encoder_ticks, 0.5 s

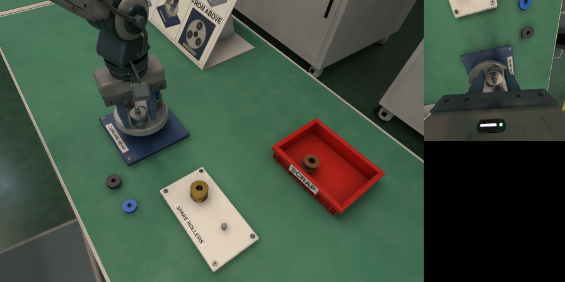R joints 36 28 44 119 -28 43 -64, 487 0 77, 0 0 -100, -100 0 0, 43. Torso joints 479. Base. Camera 398 -412 528, 33 51 -79, 87 -48 5
2458,2369,2548,3402,1725,2542,1317,43,479,0,0,2048

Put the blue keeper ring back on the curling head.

2507,2314,2592,3383,1787,2603,1260,43,479,0,0,2048
